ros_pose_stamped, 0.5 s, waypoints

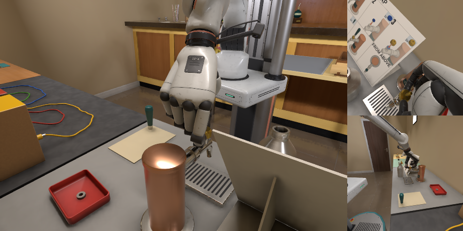R 584 345 151, -12 -7 -99, 83 54 -14, 12, tips 24 43 154, 26 89 156, 9 64 89, -14 60 79, -31 59 72. Base. Camera 887 642 415, -54 -71 -45, -79 61 -2
pose: {position: {x: 0.5836, y: 0.3454, z: 0.1513}, orientation: {x: -0.476, y: -0.877, z: 0.059, w: 0.038}}
gripper: {position: 0.0123}
thumb: {thumb_x: 0.0238, thumb_y: 0.0426, thumb_z: 0.1544}
index: {index_x: 0.0262, index_y: 0.0885, index_z: 0.1556}
middle: {middle_x: 0.0091, middle_y: 0.0638, middle_z: 0.0891}
ring: {ring_x: -0.0142, ring_y: 0.0603, ring_z: 0.0795}
little: {little_x: -0.0310, little_y: 0.0592, little_z: 0.0721}
base: {forward: 0.0000, left: 0.0000, turn_left: 0.000}

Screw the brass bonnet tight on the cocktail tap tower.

pose: {position: {x: 0.5822, y: 0.3459, z: 0.1522}, orientation: {x: -0.678, y: -0.732, z: 0.052, w: 0.047}}
gripper: {position: 0.0000}
thumb: {thumb_x: 0.0268, thumb_y: 0.0633, thumb_z: 0.1456}
index: {index_x: 0.0289, index_y: 0.0693, index_z: 0.1463}
middle: {middle_x: 0.0091, middle_y: 0.0639, middle_z: 0.0889}
ring: {ring_x: -0.0144, ring_y: 0.0607, ring_z: 0.0791}
little: {little_x: -0.0304, little_y: 0.0591, little_z: 0.0721}
base: {forward: -0.0001, left: 0.0000, turn_left: 0.000}
